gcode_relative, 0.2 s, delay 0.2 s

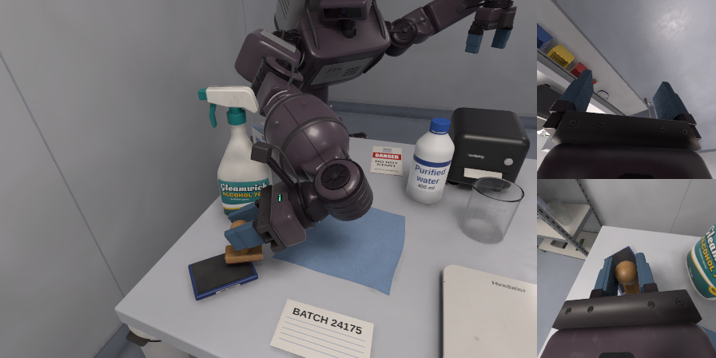R 895 -566 88, -36 -84 -41, -92 39 1, 30. L 552 316 194, 0 0 -100, 0 100 0, 94. Camera 1266 -631 422, -80 26 -55, 35 93 -7

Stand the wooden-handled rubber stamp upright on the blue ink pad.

T1 G91 G1 X0.1 Y-5.7 Z-6.6 A0.0 B0.0 C0.0 S0.0
